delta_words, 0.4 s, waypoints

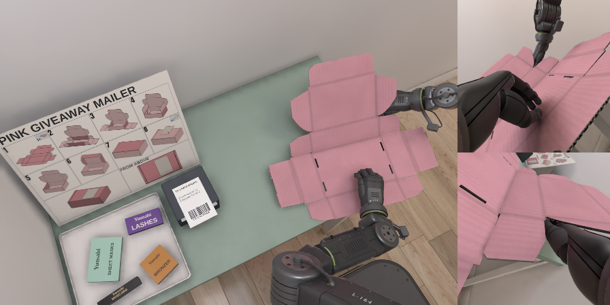R 446 939 562, -19 94 28, -98 -21 5, 23, tips 43 88 63, 23 121 81, 4 127 88, -15 121 82, -33 103 72. L 385 939 340, 7 81 59, -9 59 -80, 4, tips 11 -32 102, 18 -49 105, 3 -49 105, -11 -49 102, -24 -51 92. Base. Camera 1738, 0 91 41, 100 0 0

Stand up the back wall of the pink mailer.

R right 7 down 7 near 67 tipnear 15 cw 3 tipleft 1 open 1t504499498i500500500m500503496r500500500l500500500 L left 1 down 9 tipaway 0 open 32t505532503i500500499m500500500 B500500500
